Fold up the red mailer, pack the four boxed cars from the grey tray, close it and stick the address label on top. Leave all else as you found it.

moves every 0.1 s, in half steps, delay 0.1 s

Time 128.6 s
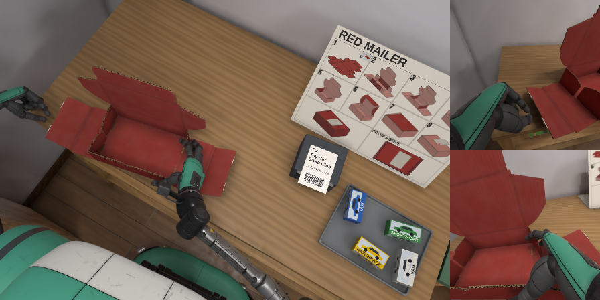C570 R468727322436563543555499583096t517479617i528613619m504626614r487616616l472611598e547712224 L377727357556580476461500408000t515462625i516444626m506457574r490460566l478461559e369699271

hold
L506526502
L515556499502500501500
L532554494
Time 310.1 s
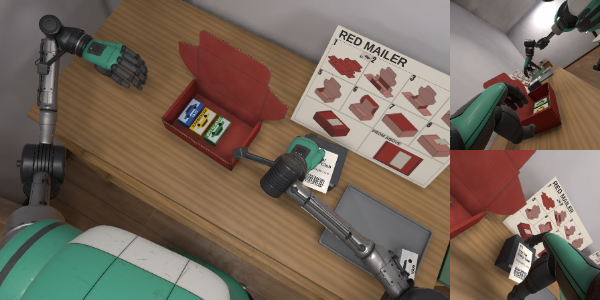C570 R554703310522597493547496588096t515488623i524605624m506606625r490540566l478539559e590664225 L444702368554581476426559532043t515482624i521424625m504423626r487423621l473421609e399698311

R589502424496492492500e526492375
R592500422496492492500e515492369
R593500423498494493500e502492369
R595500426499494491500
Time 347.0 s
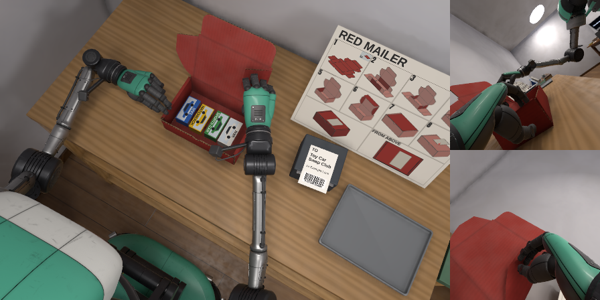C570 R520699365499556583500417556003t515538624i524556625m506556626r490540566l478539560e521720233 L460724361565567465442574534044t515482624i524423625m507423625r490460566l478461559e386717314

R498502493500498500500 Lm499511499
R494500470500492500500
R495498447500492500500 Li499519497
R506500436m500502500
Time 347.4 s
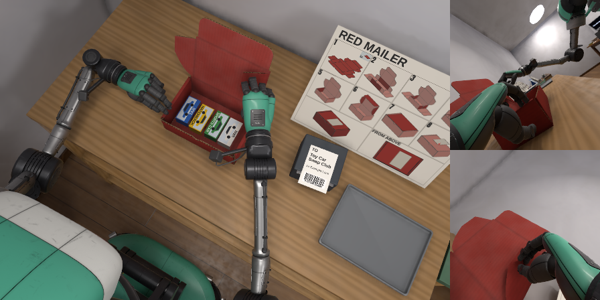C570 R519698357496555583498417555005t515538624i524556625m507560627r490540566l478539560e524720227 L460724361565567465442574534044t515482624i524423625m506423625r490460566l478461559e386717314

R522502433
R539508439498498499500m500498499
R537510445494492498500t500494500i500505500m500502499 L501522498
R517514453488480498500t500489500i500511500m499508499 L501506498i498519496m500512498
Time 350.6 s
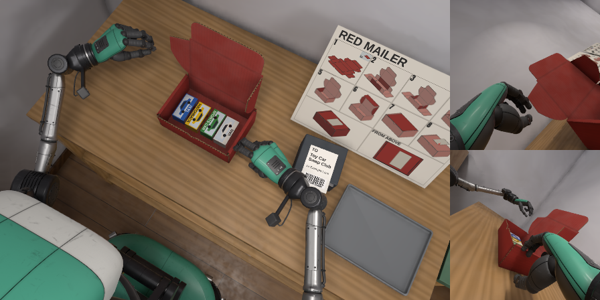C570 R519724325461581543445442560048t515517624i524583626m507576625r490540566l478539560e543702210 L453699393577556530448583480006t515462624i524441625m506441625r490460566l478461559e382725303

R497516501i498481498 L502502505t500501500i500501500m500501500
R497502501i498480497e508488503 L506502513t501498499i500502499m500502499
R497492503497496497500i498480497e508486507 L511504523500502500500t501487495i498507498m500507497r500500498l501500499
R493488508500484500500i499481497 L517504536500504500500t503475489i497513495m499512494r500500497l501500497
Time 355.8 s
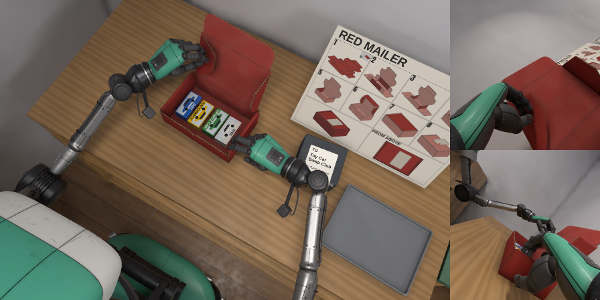C570 R516723328447576538437435543045t515517624i524577626m506576625r490540566l478539560e540705223 L489700385572556541451583473003t515462624i524443626m506445625r490460566l479461559e387724305

Lm500499501
hold
Ri498482497 Li501498501
Li501499501
Lm501498501
Rm500493500
Ri498482496 Li499500500
hold
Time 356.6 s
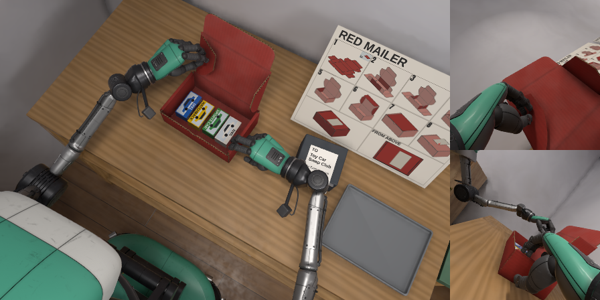C570 R516723328447576538437435543044t515517624i524577625m506576625r490540566l478539560e540705223 L489700385572556541451583473003t515462624i524443626m507445625r490460566l479461559e387724305

Lm500498501
Li500500499
Ri498482497m500494500 Li500501499
L503504503497504501500
L499502491497512501500
L488500481500520500500
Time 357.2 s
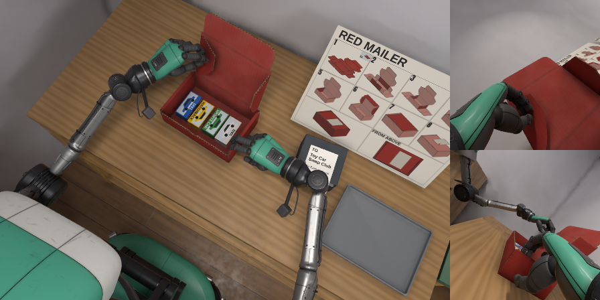C570 R516723328447576538437435543044t515517624i523577625m506576625r490540566l478539560e540705223 L488699384573556539451583473002t515462624i524444625m507445625r490460566l479461559e386723306

Ri498481497 L463500478500516500500m500497501
Rm499495500 L439502487
L431504503m500500499
Ri499480496 L440502508499498502500t500504500i500496500m500498499
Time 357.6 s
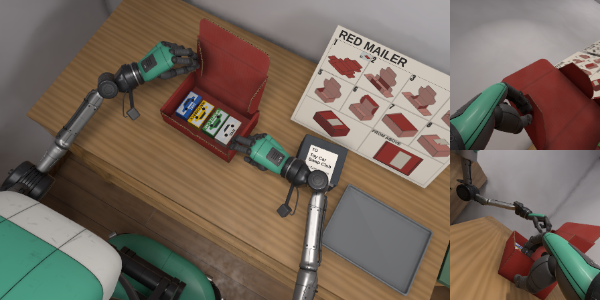C570 R516723328447576537437435543045t515517624i523577626m506576625r490540566l478539560e540705223 L479699380576556533449583478004t515462624i524444625m507442626r490460566l479461559e374723305

Ri499480496 L470486477495492507500t500510500i500490500m500492499e473504482
Rm500495500 L501468439493486514500t500504500i500496500m500498500e504518470
L522446427489480517500t500506500i500493500m500494500e546524472
L530434441489476519500t500509500i500491500m500491500e581520487
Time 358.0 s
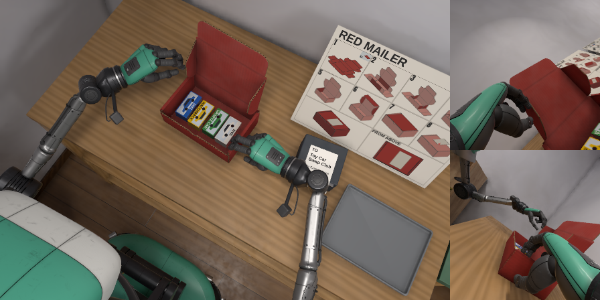C570 R516723328447576537437435543044t515517624i524577625m506576625r490540566l478539560e540705223 L474695373570561536445579472015t515468624i524438625m507438625r490460566l479461559e374726300

Ri498480496 L536426460487474519500t500515500i500485500m500485500
L542422472487474519500t500502500i500499500m500499500e594478540
Rm500496500 L547420481488474517500t500503500i500498500m500498500e578452573
L552422491488474517500t500505500i500495500m500495500e567426592
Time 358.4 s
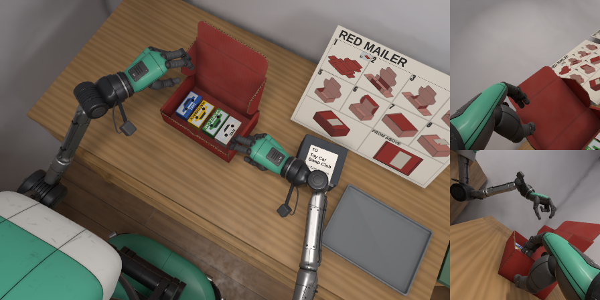C570 R516723328447576537437435543044t515517624i524577625m506576625r490540566l478539560e540705223 L480680364555572541443569456034t515478624i524429625m507429625r490460566l479461559e393722307

L561426509485476518500t500513500i500487500m500486500e563402603
L568426522483478517500t500517500i500484500m500483500e568384595
Ri498479496 L568428529484480515500t501517500i500483500m500484500e565372581
L566430528485482514500e556368563
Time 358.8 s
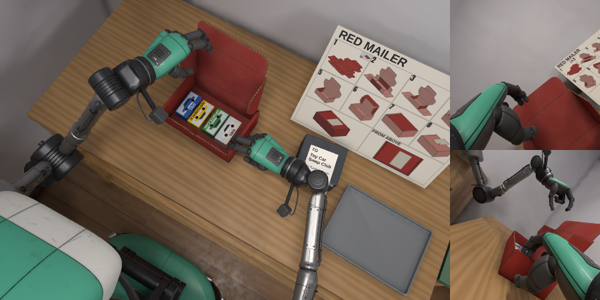C570 R516723328447576537437435543045t515517624i524577625m506576625r490540566l478539560e540705223 L492665365539582541444557440062t515492625i524414625m507414625r490460566l479461559e406700326

Rm500497501 L555440524487486512500t500506500e544382543
L543458517488490509500i500499500e532410524
L526480509e517452511
hold
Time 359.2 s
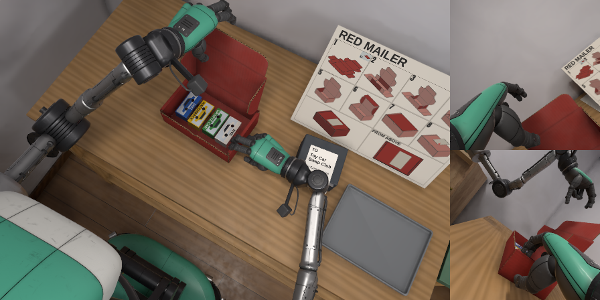C570 R516723328447576537437435543045t515517624i524577625m506576625r490540566l478539560e540705223 L501653368529588537447547430079t515501624i524406625m507406625r490460566l479461559e413681332

hold
hold
hold
Ri498478495 L504504506499500502500
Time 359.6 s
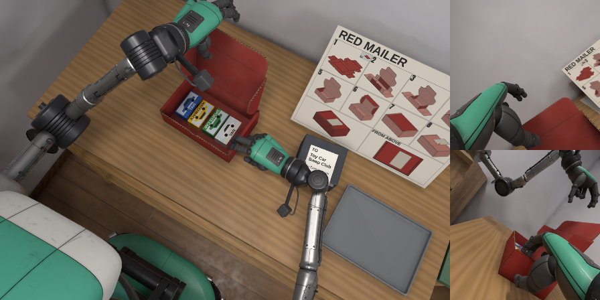C570 R516723328447576537437435543045t515517624i524577625m506576625r490540566l478539560e540705223 L501653368529588537446547430079t515501624i524406625m507406625r490460566l479461559e413681332

L506504506
L506506506
hold
hold
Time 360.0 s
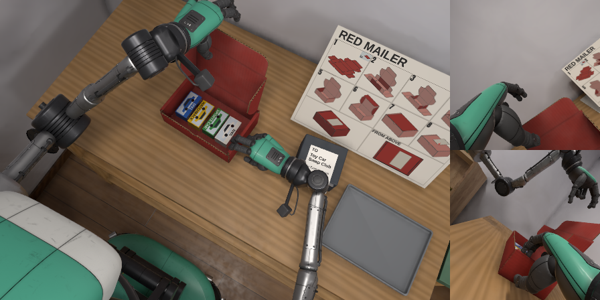C570 R516723328447576537437435543044t515517624i524577625m506576625r490540566l478539560e540705223 L501653369528588537446547430079t515501625i524406625m507406625r490460566l479461559e413681332

Rm500498501
Ri498478495
hold
Lt500502500i500498500m499498500r500500502
Lt500505500i499494500m499495500r500503513l501502506
Lt500509499i498491499m498491500r498486542l500498529
Lt500509499i497494500m498490500r496453553l496473547
Li498495499m498492500r497437539l493443538
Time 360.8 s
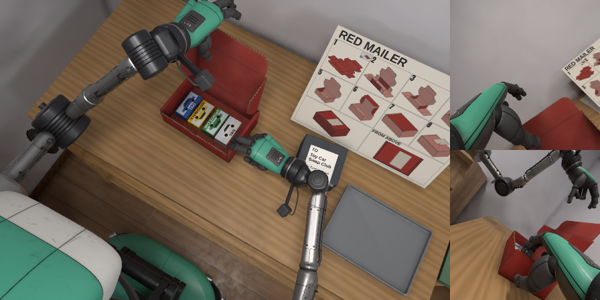C570 R516723328447576537437435543044t515517624i524577625m506576625r490540566l478539560e540705223 L501653369528588537446547430094t515508624i522398625m505399625r489458596l479463579e413681332

Lm499496500r499449514l493437512
Ll496461495
Ri498477495m500499501 Li500497499r501489498l500487495
L506504506t500493501i500501500m500503500r500500499l500507503
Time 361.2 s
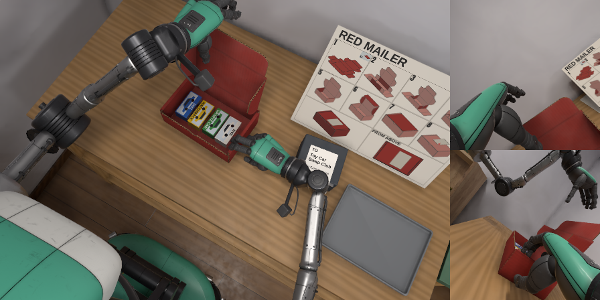C570 R516723328447576537437435543044t515517624i524577625m506576625r490540566l478539560e540705223 L501653369528588537446547430096t515512623i521398625m504394625r487397623l472398604e413681332

L513512511497498501500t500487501i500507500m500509500r500508499l500507503e496488505
L522522521494496504500t500485501i500510500m500512500r500511500l500507503e495476509
L533530531492494506500t500488500i500508499m500512500r500511500l500507503e499464510
L540536536491494507500t500488500i500508499m500512500r500511500l500512502e512466502
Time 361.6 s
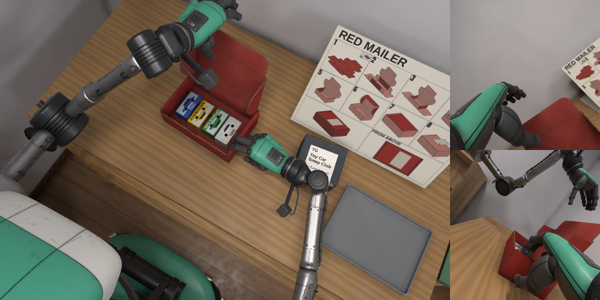C570 R516723328447576537437435543044t515517624i524577625m506576625r490540566l478539560e540705223 L504656371526590536447544428077t515498624i521407626m504404625r487405622l472406607e413677333

L538540535492494506500t500487500i500511500m500512500r500511500l500516502
L535542527492496506500t500487500i500512500m500512500r500511500l500512500
L523542519t500489500i500512500m500512500r500512500l500511500
L516538510t500491500i500512500m500512500r500512500l500511500
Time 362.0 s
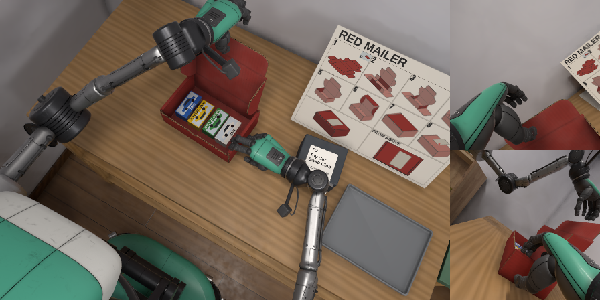C570 R516723328447576537437435543044t515517624i524577625m506576625r490540566l478539560e540705223 L510663376521593531448537423048t515483624i521420625m504419625r487419622l472423609e417675332

L506538506t500491500i500512500m500512500r500512500l500505500
Rm500500501 L504536506t500501500i500503500m500502500r500506500l501500500
L504530506t501489498i500506499m500503499r500506500l500502500
L507522505t500499500i500503500m500503500
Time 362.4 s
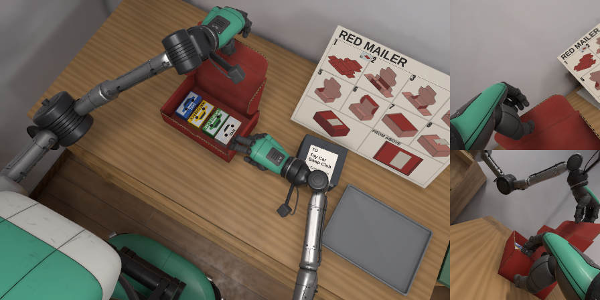C570 R516723328447576537437435543045t515517624i524577625m506576625r490540566l478539560e540705223 L511670377521593531448538423031t515476624i521430625m504429626r487431622l472429609e416679331

L505512504t500497500i500505500m500505500r500504500
Lt500500501m500505500
L503504503t501487497i500506499m500503499
Ri497476495 Lt502476492i500512496m500505498r500504500l501505500
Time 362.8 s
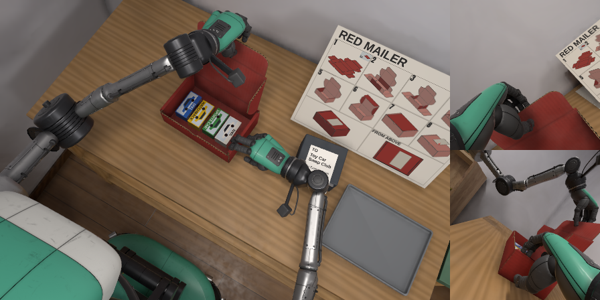C570 R516723328447576537437435543045t515517624i524577625m507576625r490540566l478539560e540705223 L512672377521593531448538424021t515471624i521436625m504435625r488435622l472432610e416679331

Lt500498500i500504500m500504500r500506500l501506500
Rm499500501 Lt499505503r500506500l500506500
Lt499512504i500494502m500503502r500506499l500501500
L503504503m500504500r500506499
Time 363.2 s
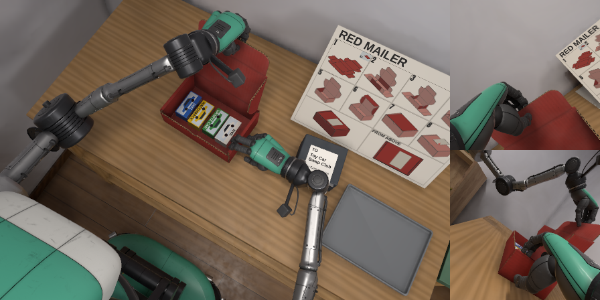C570 R516723328447576537437435543045t515517624i523577625m506576625r490540566l478539560e540705223 L512672377521593531448538424010t515465624i521440625m504439625r487441622l472438610e416679331

Rm500500501 L499504497503500499500t500504500m500505500r500506500
L494504494506500496500m500506500r500505500
L494506494509500493500m500505500
L494506494512500491500m500505500
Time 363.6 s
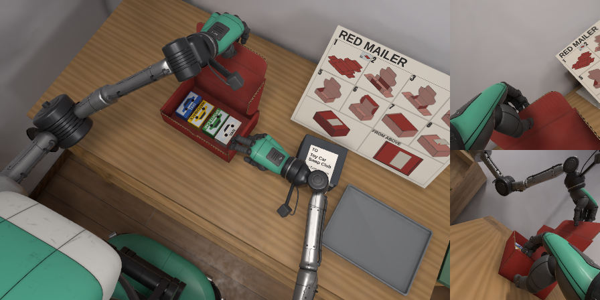C570 R516723328447576537437435543045t515517624i523577625m506577625r490540566l478539560e540705223 L511672375523591534449541425014t515470624i521436626m504445626r487448622l472437610e413682331

L493508489517500489500t501486496i500508498m500502498r500498500l500502499
L493508485522500487500t503470489i500516494m501505496r500498500
Rm501500501 L487514476525498483500t505460480i499522491m501508495r500501499l500503499e458540500
Ri498475494 L485518471528500482500t505468483m501511494r501509496e452544498
